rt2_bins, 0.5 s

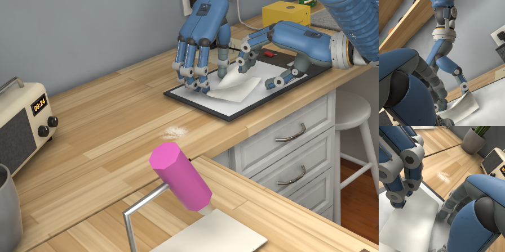R 728 -301 798, 1 0 -100, 51 86 0, 74, tips 26 25 198, 37 125 200, 7 125 200, -22 126 194. L 592 -242 833, 64 -29 -71, -64 29 -71, 51, tips 26 -35 198, 37 -110 200, 7 -113 199, -22 -112 193. Camera 619 1021 1368, 13 -87 -47, -99 -8 -11

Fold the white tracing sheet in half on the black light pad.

0 128 128 128 128 128 128 132 128 128 128 128 128 128 128 128 128 128 128 128 138 123 123 128 128 128 191 128 123 127 128 132 128 128 130 128 128 129 128
